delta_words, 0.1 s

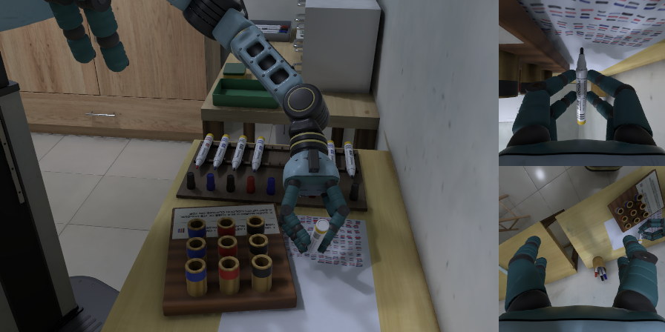R -151 103 292, 0 100 0, 55 0 84, 112, tips 19 -66 131, 19 66 131, -19 66 131, -19 -66 131. L 94 431 516, 0 56 -83, 100 0 0, 11, tips 19 13 131, 19 -14 131, -19 -14 131, -19 13 131. Base. Camera 1241, 0 51 86, 100 0 0

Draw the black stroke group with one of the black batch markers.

R right 0 L down 6 near 1 tipaway 0 close 11t500491497i500516493m500515494r500485494 B500500500
